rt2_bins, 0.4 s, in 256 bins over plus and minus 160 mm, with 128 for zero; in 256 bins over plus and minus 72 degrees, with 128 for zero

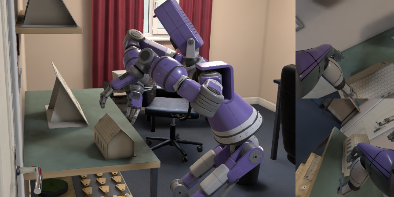R 403 82 893, 24 0 -97, 14 99 3, 33, tips 15 14 110, 15 80 110, 6 43 74, -10 40 66. L 493 267 1035, 9 -16 -98, -98 -17 -6, 96, tips 15 12 123, 21 -106 124, 4 -106 126, -12 -107 122. Base. Camera 639 1829 1460, -17 -95 -25, -99 16 3

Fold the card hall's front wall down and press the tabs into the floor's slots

0 127 127 128 128 128 128 166 128 128 128 128 128 128 128 128 128 128 128 128 128 129 130 128 128 128 0 128 128 128 128 128 128 128 128 128 128 128 128 128 128 128
